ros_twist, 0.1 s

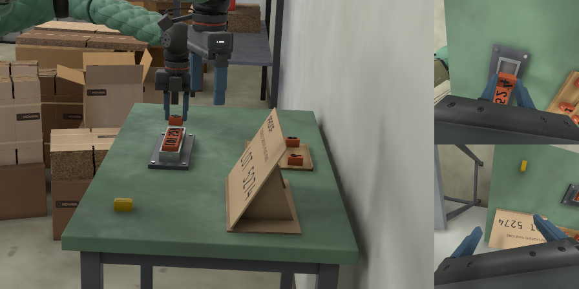R 622 -401 279, 0 0 -100, 0 100 0, 110. L 737 86 82, 0 0 -100, 91 -42 0, 36. Camera 98 -1664 625, 38 87 -32, 92 -39 4

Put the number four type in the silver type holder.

right_twist: {linear: {x: 0.000, y: 0.000, z: 0.000}, angular: {x: 0.00, y: 0.00, z: 0.00}}
right_gripper: {position: 0.110}
left_twist: {linear: {x: 0.010, y: -0.010, z: -0.054}, angular: {x: 0.00, y: 0.00, z: 0.00}}
left_gripper: {position: 0.026}
